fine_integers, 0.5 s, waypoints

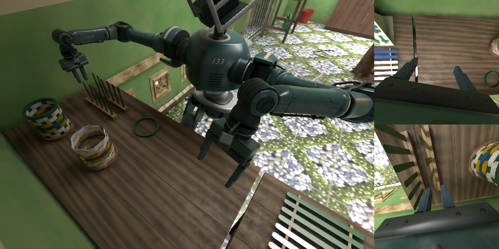R 382 -568 197, 0 0 -100, 100 1 0, 24. L 487 268 319, 38 -10 -92, -25 -97 0, 90. Base. Camera 718 337 732, -56 -39 -74, -59 81 2
38218,-56811,19743,-22087,-22298,-60,2413,48714,26844,31935,30075,-3772,6144,8955,0,0,0

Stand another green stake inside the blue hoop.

37213,-59358,18687,-22108,-22308,6,2167,48712,26849,31886,30082,-3773,6140,8955,-71,-1,0
